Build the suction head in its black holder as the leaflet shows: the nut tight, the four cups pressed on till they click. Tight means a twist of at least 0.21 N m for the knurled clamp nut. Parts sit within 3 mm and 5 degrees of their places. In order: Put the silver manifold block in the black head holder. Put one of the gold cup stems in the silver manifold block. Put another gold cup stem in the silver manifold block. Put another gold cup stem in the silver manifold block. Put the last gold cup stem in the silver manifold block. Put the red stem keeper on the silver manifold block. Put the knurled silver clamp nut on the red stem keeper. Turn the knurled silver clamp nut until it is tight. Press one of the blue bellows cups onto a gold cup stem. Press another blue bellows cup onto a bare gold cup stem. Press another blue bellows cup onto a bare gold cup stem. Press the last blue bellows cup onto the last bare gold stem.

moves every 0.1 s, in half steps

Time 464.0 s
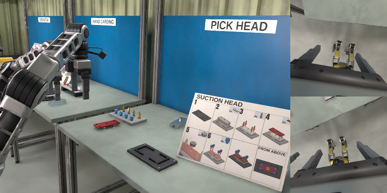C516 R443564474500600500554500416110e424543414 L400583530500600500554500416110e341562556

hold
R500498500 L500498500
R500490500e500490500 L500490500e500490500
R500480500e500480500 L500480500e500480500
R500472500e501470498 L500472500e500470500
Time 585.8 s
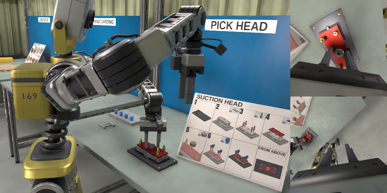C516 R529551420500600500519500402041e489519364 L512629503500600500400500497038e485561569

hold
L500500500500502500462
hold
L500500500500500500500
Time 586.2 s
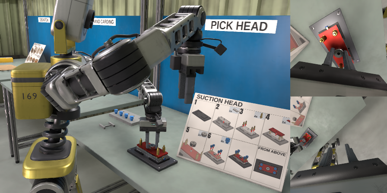C516 R529550420500600500519500402041e489519364 L511629503500600500400500498028e485561569

hold
L500500500500524500500
L500500500500568500500
L500500500500600500500
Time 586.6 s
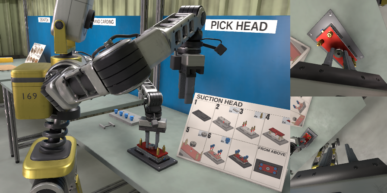C516 R529551420500600500519500402041e489519364 L511629503500600500404500529028e485560568

L500500500500612500500
L500500500500612500500e506478498
L500500500500612500500
L500500500500612500500
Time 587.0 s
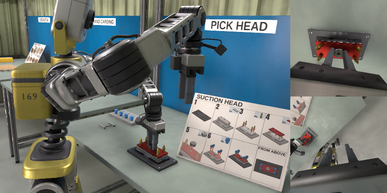C516 R529551420500600500519500402041e489519365 L512629503500600500457500590028e486556568

L500500500500614500500
L500500500500614500500
L500500502500612500500
L500500502500612500500e504484496
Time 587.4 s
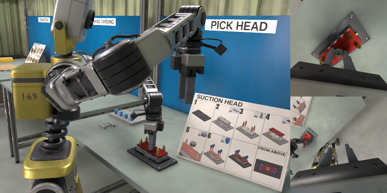C516 R529551420500600500519500402041e489519365 L512629502500600500537500593028e487554568

L500500502500612500500
L500500502500612500500
L500500502500612500500
L500500502500614500500
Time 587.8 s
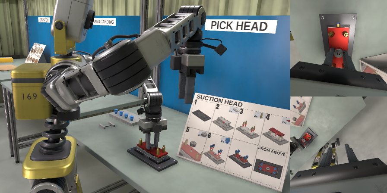C516 R529551420500600500519500402041e489519365 L511629502500600500593500536028e488552567

L500500502500614500500e504484494
L500500502500612500500
L502500502500612500500
L502500502500612500500
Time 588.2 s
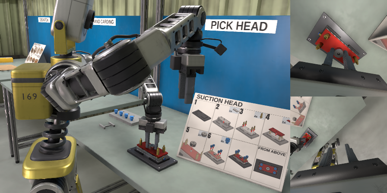C516 R529551420500600500519500402041e489519365 L511629502500600500589500455028e488549566

L502500502500612500500
L502500502500612500500
L502500502500612500500e502484498
L502500502500612500500
